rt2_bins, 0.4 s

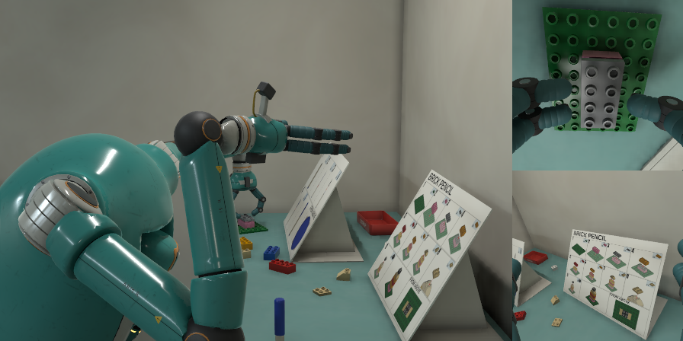R 457 -59 411, 58 81 -7, 80 -58 -12, 126, tips 0 -75 146, 12 74 147, -12 74 147. L 112 831 36, 4 1 -100, 80 60 4, 41, tips 0 31 131, 12 -27 131, -12 -27 131. Base. Camera 634 -1199 548, -23 96 -17, 97 23 -1

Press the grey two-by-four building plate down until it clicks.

0 128 128 128 128 128 128 0 128 128 128 128 128 128 128 128 128 128 128 134 128 128 128 109 128 135 137 128 121 137 128 122 137 128 128 128
